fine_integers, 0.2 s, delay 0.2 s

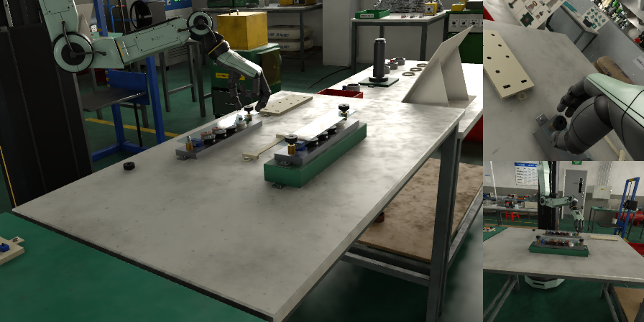R 370 397 65, 0 -1 -100, 87 49 0, 40, tips 19 27 149, 31 85 150, 8 86 150, -13 49 79. Base. Camera 1269 -639 435, -63 69 -37, 76 65 -6
36983,39687,6532,15884,27076,-89,3957,1897,2693,14860,3082,8522,15001,774,8599,14954,-1332,4861,7919,0,0,0

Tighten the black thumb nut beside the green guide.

36896,39702,6555,9579,29893,4,3959,1893,2707,14861,3081,8528,14999,775,8647,14954,-1329,4861,7884,7,-3,-1
